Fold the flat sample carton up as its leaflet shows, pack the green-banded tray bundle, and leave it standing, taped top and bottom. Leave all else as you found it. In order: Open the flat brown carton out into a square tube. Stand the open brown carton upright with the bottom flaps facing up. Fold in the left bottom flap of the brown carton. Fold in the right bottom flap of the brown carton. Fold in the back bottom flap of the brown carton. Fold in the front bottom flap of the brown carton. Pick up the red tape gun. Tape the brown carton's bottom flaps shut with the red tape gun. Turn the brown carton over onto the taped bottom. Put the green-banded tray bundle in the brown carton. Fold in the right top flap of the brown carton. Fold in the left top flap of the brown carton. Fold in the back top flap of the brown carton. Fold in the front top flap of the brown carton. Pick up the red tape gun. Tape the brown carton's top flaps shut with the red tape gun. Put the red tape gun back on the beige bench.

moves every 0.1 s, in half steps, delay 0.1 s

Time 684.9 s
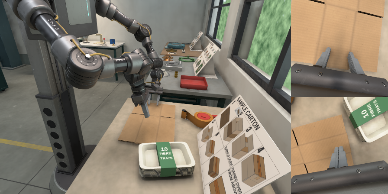C527 R501617418529595489478495403000e449543374 L513648505489586450403500522049e494535566

R478534457503498497500 L493492495511502500500
R475532458503498497500 L495472502520502497500
R477528461503498497500 L508456523528500494500
R475530460504498495500 L524450554535498492500e527442515
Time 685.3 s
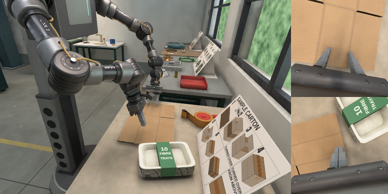C527 R496623410531595491479498402000e440544365 L512643506490591460403500523049e497529565

R476530463 L531460574540496492500e519452512
R476532463502498494500 L532476577537496493500e514468501
R484524470 L524490559528496494500e508482495
R490514481 L514498531516498498500e505494493
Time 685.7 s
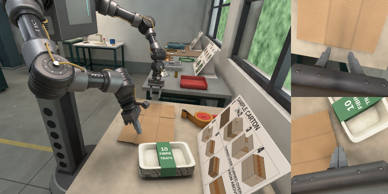C527 R492629403533594493480499402000e431544359 L518638520496598482402500520049e500522567

Le501500496
hold
hold
R504534500502498501500 L493524506504498500500
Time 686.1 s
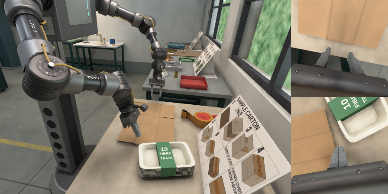C527 R492629402534594493480500402000e430544358 L519638521496599485402499520049e500522566

R509570499 L487546510507496498500e483544489
R507588498500498500500 L487556506510496497500e479552481
R506580500 L494550500507498498500
R502560505 L498538493
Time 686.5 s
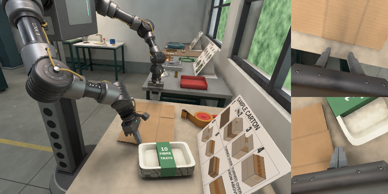C527 R493643402533594494481500402000e430549363 L517647521498599490402499518049e497530563

R501542509 L498528493
R501520513 L496516488
R503508520 L496508488
R505502521 L498502489
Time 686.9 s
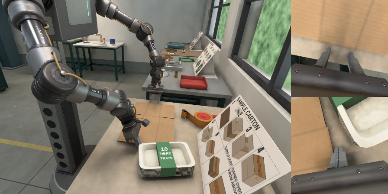C527 R494649404534594494481500402000e431552367 L517651520498600490402499518049e496533559

R504502517
R503500514
R503496514
R504490519
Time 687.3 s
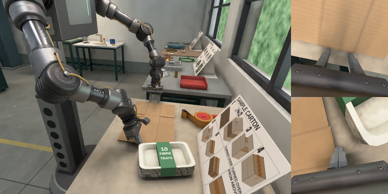C527 R494649407534594493481499402000e432552368 L516651519498600491402500518049e496533559

R505486526
R507482533
R508480540
R510478545504498500500
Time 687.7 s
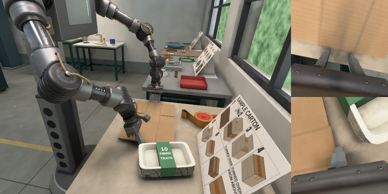C527 R495646409533594491480498402000e433552369 L517651521498600492402500518049e496533559

R513472548
R512458546
R512444541
R507440537 L496500473489500502500
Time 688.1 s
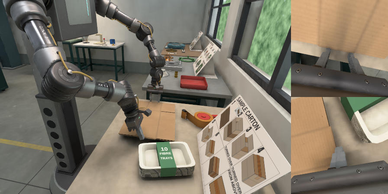C527 R496639412533594490480496402000e435551370 L517651523498600494402500517049e496533559

R507448533 L496500473484502502500
R503468525 L496500471
R504486519
hold
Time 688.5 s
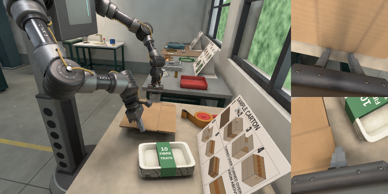C527 R496631414533594491481497402000e436550369 L517651522498599490402500517049e496533561

R503502514
hold
L497500475
R501502513
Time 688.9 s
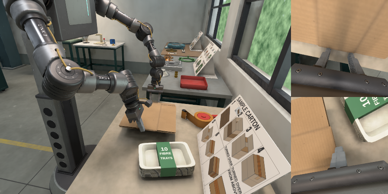C527 R496631413533594491481498402000e436550368 L517651522498599490402500517049e496533561

R497496501
R494490493 L497500475490502503500
R497476501 L496500477486500503500
R504462519 L496500483479500505500
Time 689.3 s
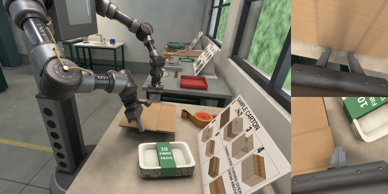C527 R496629412533594493481499402000e435548366 L517651520497599487402500518049e496533561

R511452532 L497498486473500504500
R514448540 L496496483467500507500
R518450548503500503500 L493496478463500507500
R519454550e555482541 L494496472461500506500
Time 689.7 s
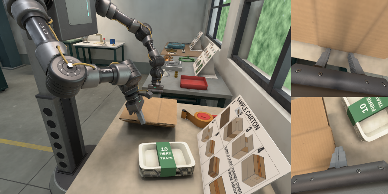C527 R498620418533594493481499402000e441547370 L516650519494595469401500517049e494535569

R521460556504498506500e568468541 L495496468460502508500
R522470558504498506500e571456543 L496498466460502508500
R523482563503500508500e569458548 L495496464461502506500
R520494559503500510500e561464554 L498498473466502504500
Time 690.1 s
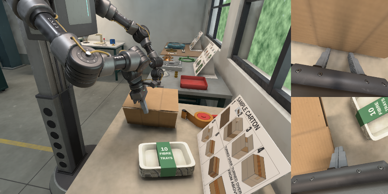C527 R502613428530595494482500402000e454539378 L516650514490585447401499517049e490539572

R513506554503500514500e552470553 L495498479473502504500
R507518548504500519500e544476552 L496498483480502503500
R504542538505500521500e534484550
R507552526503500520500e525492546 L501500487495502502500
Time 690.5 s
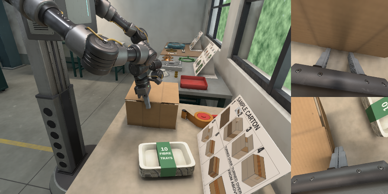C527 R503614438519598497482501402000e463534387 L515649512489577437402500517049e487543572

R508544512e516498532
R505514504500502504500
hold
hold
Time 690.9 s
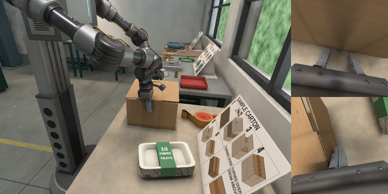C527 R504620439513599498481500402000e465534391 L515649511488576436402499518049e487543572

R499498502
hold
R502504501501500503500
R499522497503500510500
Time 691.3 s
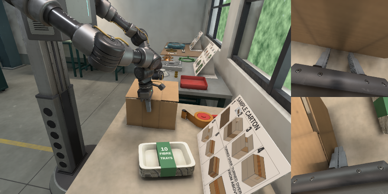C527 R504620440513599498481500402000e465534391 L515649511488576436402499518049e487543572

R497538497504500519500
R497542497503500520500
R499534497502500516500
R500520496501500509500
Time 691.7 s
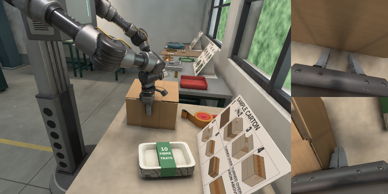C527 R504626440502600501482501402000e466535396 L515649511488576436402499518050e487543572

R500518494
hold
hold
L506486513498500499511
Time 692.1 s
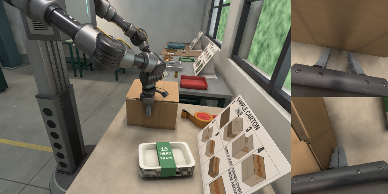C527 R504626440501600503482503402000e466535395 L515649511488576436402499518049e487543571

L502468529498498499512
L475452537492490493500
L439448536486482486518
L417452532480476479500
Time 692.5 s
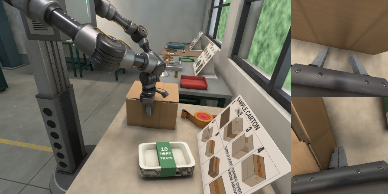C527 R504626439501600503482503402000e466535395 L510641517495574432401505512072e484538589

L413462526478474479510
L414476518476472480500
L418484511475472482510
L428492502474470484500
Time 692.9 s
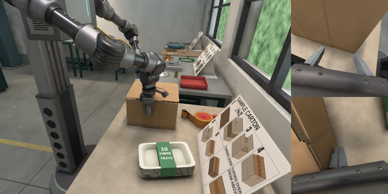C527 R504626439501600502482502402000e466535396 L493635521518562423402519493092e467540608

L440498494473470485508
L452506486473468487500
L463510479472468489508
L470512478473468492500
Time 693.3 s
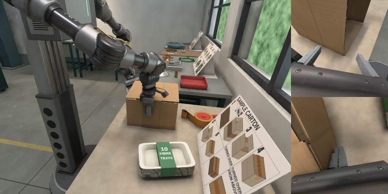C527 R504626439501600502482502402000e466535395 L483635519539546420408524469108e451551609

L471510480472468494503
L472508485474468496500
L473506487474468496500
L475504486474468496500
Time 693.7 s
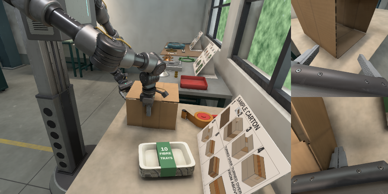C527 R504626439501600502482502402000e466535395 L477636516557530423418519447110e437562603

L474502484474466496500
L474498484473466498500
L474494484472468500500
L474492484472468500500
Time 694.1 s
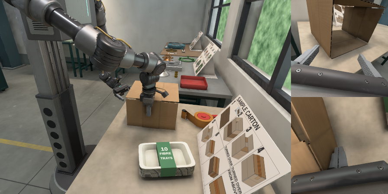C527 R504626439501600502482502402000e466535396 L471636514573516433432508428110e422572592

L483492483472470500500
L520496482481480499500
L563500482
L580500477
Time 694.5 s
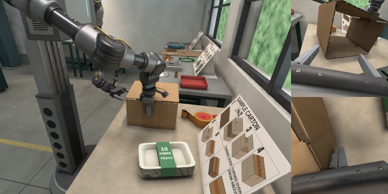C527 R504626439501600502482502402000e466535396 L474634510581507442442499418110e415576582

L567500470
L539498455
L520498437
L511498423
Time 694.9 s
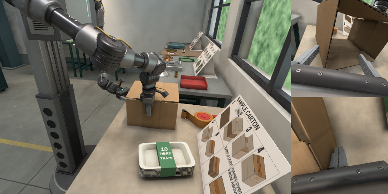C527 R504626439501600502482502402000e466535395 L482634502581507442442499418110e420578577

L515500422
L523500430e521510446
L531500437
L541500449
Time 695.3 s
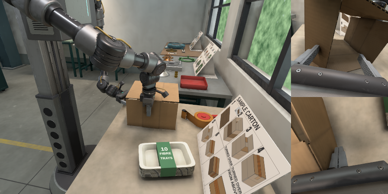C527 R504626439501600502483503402000e466535395 L486634490582507443443499418110e423580566

L545500462
L536500480
hold
L508500495
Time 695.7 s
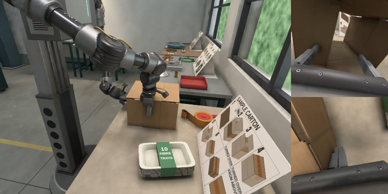C527 R504626439501600502481503402000e466535396 L492634485582507443443499418110e426580562

hold
hold
L476500501
L444500506
L415502508
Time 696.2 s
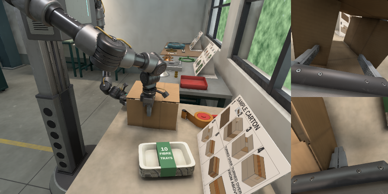C527 R504626439501600502481503402000e466535396 L489634486582507443443499418110e424580564

L406502500
L403502479
L413500458
L460500442
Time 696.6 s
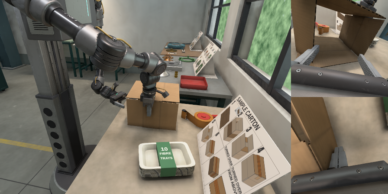C527 R504626439501600502481502402000e466535396 L471634484581507442442499418110e413581562

L508500430
L542500424
L546500419
L535498415
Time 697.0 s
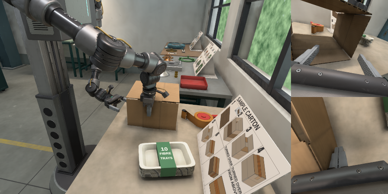C527 R504626439501600502481502402000e466535396 L471634471581507442442499418110e414582549

L524498411
L535500426
L556502449
L569502482
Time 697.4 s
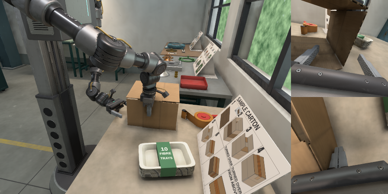C527 R504626439501600502481502402000e466535396 L478633455581507442442499418110e417581534

L564502506
L549504540
L535504563
L533504575
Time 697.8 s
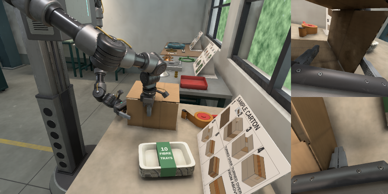C527 R504626439501600502481502402000e466535396 L488633458581507442442499418110e423581539

L536502572
L540504563
L541506550
L553506536
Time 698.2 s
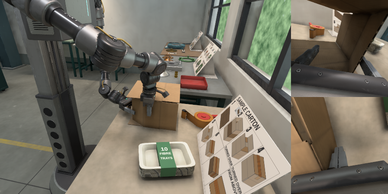C527 R504626439501600502481502402000e466535396 L495633470581507442442499419110e428581550

L567504522
L585502497
L587500476
L538498485
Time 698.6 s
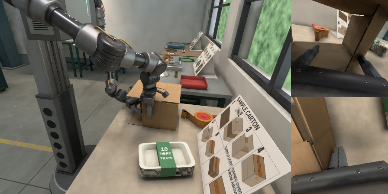C527 R505626439500600502481502402000e467535396 L507634473581507442441499419110e435580546

L474496507
L416498528
L396498535
L391500537
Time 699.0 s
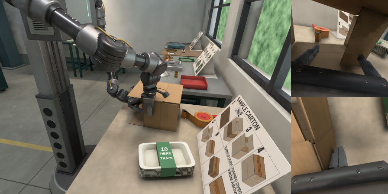C527 R505626439501600502481502402000e466535396 L501634475581508442442499418110e429581554

L393502538
L400504543500500500500
L415504546e456498541
L449502536
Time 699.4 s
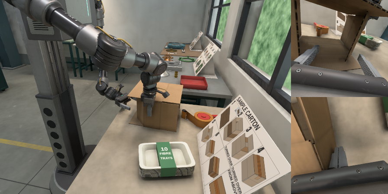C527 R504626439500600502481502402000e466535396 L480634483581508442442499418110e418581563

hold
L499500502
hold
hold
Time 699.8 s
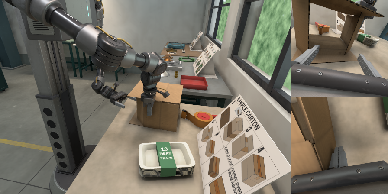C527 R505626439500600502481502402000e466535396 L476634486581508442442499418110e417581565

L503500499
hold
L506502500
hold
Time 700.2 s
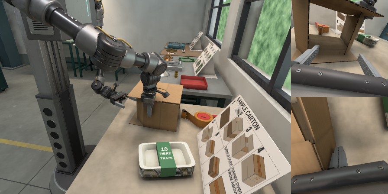C527 R505626439500600502481502402000e466535396 L476634486581508442442499418110e417581565

hold
hold
R495498492 L503490542493498512500
R493482484e506482485 L503476585484498524493
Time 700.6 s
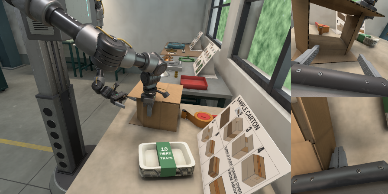C527 R504626439500600502481502402000e466535396 L476634486581508442442498418110e418580567

R492470467e507464464 L507464614480496529500
R489466451499500497500e499460442 L512456612479496526485
R491484445507502488500 L522444603478496524500
R497504452516506476508 L532434594477498521491
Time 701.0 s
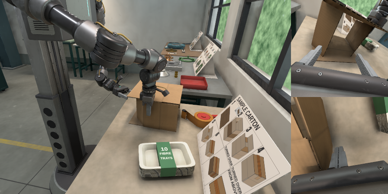C527 R503621432501600501481501402000e465529385 L478627507581516443447477418095e422571593

R500522466521508467500 L540430584473496515500
R505526476523510464518 L547432583468494511492
R504528484521512463500 L549442577463494507500
R502526488521514463517 L553454572459494506494
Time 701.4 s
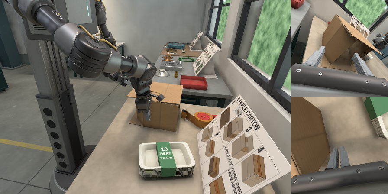C527 R503625426522597513478518404018e451535369 L487613524581514443453456423078e426560608

R499526491521514463500 L558470559458494507500
R497524492523514464514 L565478542460496510494
R494520493522516466500 L571486515462498515500
R495516496524516466516 L576492493463500518495
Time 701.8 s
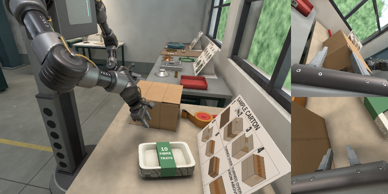C527 R503630424545586523475536410045e435542360 L498607534582503443458434437066e429558611

R496510500526516467500 L571494476464502520500e541510477
R498508506528516468516 L565496470465504523500
R498504510529516470500 L559498465468508526500
R499500514531516471516 L554500465472512528500
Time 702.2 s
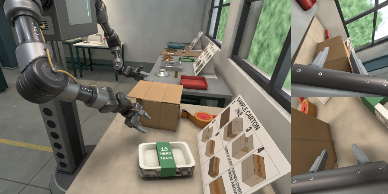C527 R502632424564570530476556421076e423550360 L512606529581501441468416456061e436559606

R499494514532514474500 L547506469474516528500
R498494516535512475516 L541512471475518531500
R502492518537510478500 L534518474478518530500
R502492518538508480505 L528520477479520531500
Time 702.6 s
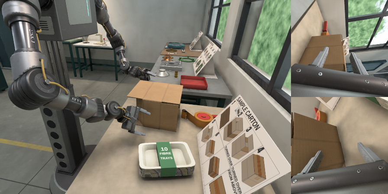C527 R502631427578551537480575437106e415557364 L521608523573504432483405475061e443559604

R504488519537506482500 L524524477481522531500
R504490519539504483500 L521524480483522532500
R507490522540502486500 L518524481486522531500
R507490520540500486500 L515522484486524531500
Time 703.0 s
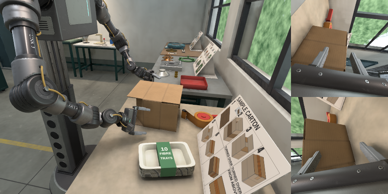C527 R503629431584531545488591459110e411564370 L526612519562509422501401489061e450558601

R509488521541498488500 L511524487486526531500
R509490521540498490500 L506526490488524530500
R516488519540496490500 L503518493493516519500
R517490517538494491500 L501506498497508507500
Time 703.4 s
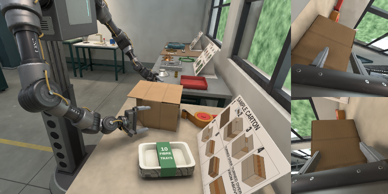C527 R504627435585511552496599486110e411570381 L528617516546513412519402496061e456557597

R513492510524496494500 L500500500
R504496506511498498500
hold
R500500500
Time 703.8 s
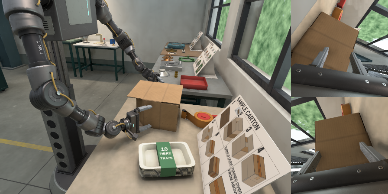C527 R506625437584500555500600500110e412572386 L528617516544513411521402496061e457557596

hold
hold
hold
L497500501
